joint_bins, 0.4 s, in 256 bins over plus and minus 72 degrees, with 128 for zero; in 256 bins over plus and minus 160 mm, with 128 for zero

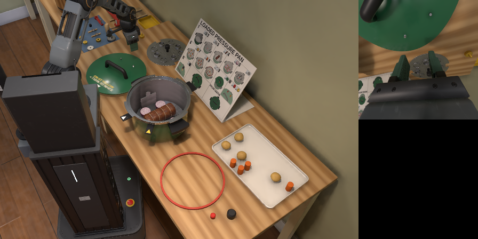R joints 35 36 102 -3 40 41, 443 -275 129, 1 -5 -100, 96 28 0, 45. Torso joints 543. Base. Camera -992 -322 1254, 63 -8 -77, -14 -99 0

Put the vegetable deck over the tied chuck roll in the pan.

139 154 81 131 146 89 123 128 128 128 128
